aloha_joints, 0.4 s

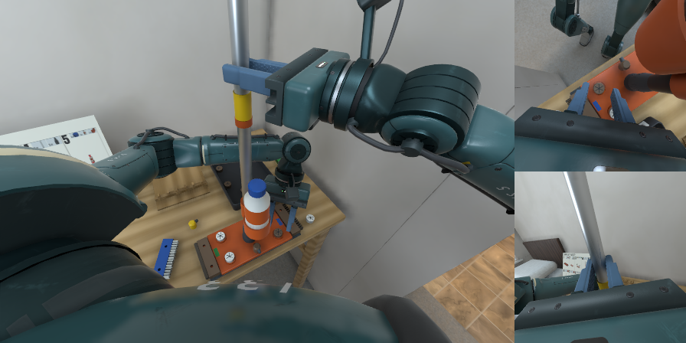R joints 77 11 -68 115 -121 27 -155, 331 211 458, 4 100 -3, 100 -4 0, 21. L joints 56 36 -72 94 86 -98 -111, 382 147 66, -40 -10 -91, -25 97 0, 40. Torso joints 356. Base. Head 32 46. Camera 98 42 566, 59 37 -72, 52 -85 0
[0.986, 0.635, -1.257, 1.634, 1.499, -1.703, -1.941, 0.37, 1.345, 0.200, -1.185, 2.003, -2.119, 0.478, -2.701, 0.19, 0.356, 0.000, 0.000, 0.000, 0.551, 0.798]

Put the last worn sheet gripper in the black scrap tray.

[0.956, 0.628, -1.272, 1.616, 1.470, -1.670, -1.957, 0.35, 1.344, 0.200, -1.187, 2.002, -2.122, 0.481, -2.701, 0.00, 0.356, 0.000, 0.000, 0.000, 0.551, 0.798]
